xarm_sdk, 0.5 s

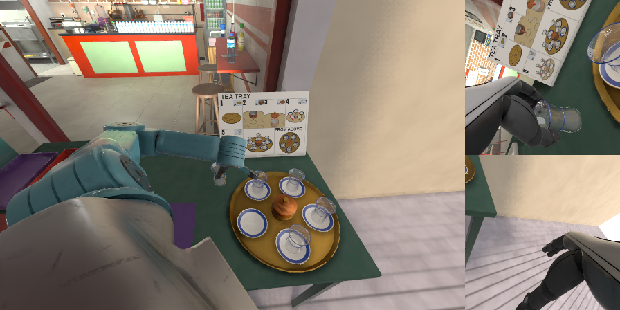R 383 -277 110, 0 0 -100, 100 0 0, 96, tips 15 -12 123, 21 106 124, 4 106 125. L 335 431 122, -25 29 -93, -70 -71 -3, 43, tips 15 -15 125, 21 -73 125, 4 -72 126. Base. Head 52 42. Camera 112 66 573, 46 59 -67, 79 -62 0
right.set_servo_cartesian([382.8, -276.7, 110.1, -180.0, 0.1, 90.0])
right.set_gripper_position(850)
right.move_thumb(15.0, -11.9, 123.1)
right.move_index(21.2, 105.6, 124.3)
right.move_middle(4.0, 106.2, 125.3)
left.set_servo_cartesian([335.3, 430.5, 122.0, -177.9, 22.1, -43.5])
left.set_gripper_position(377)
left.move_thumb(15.2, -14.8, 124.5)
left.move_index(21.4, -72.7, 125.3)
left.move_middle(3.7, -72.0, 125.6)
base.move(0.0, 0.0, 0.0)
head.move(52.0, 42.0)

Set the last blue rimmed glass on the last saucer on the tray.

right.set_servo_cartesian([382.9, -276.7, 110.3, -180.0, 0.0, 90.0])
left.set_servo_cartesian([333.6, 387.7, 120.7, -178.4, 21.8, -43.7])
left.set_gripper_position(243)
left.move_thumb(16.2, -24.5, 123.8)
left.move_index(21.1, -67.0, 124.3)
left.move_middle(3.9, -67.6, 124.5)
